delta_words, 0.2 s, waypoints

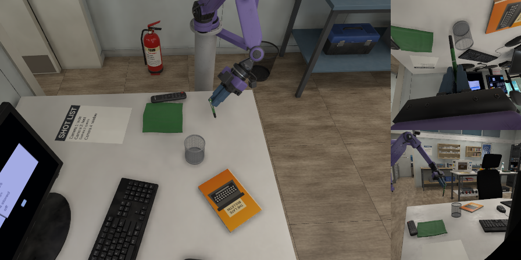R 72 687 664, -63 70 -34, 48 0 -88, 11. Camera 924, 0 79 61, 100 -1 0

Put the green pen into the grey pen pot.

R left 38 up 1 near 59 tipnear 9 ccw 4 tipleft 16 close 2
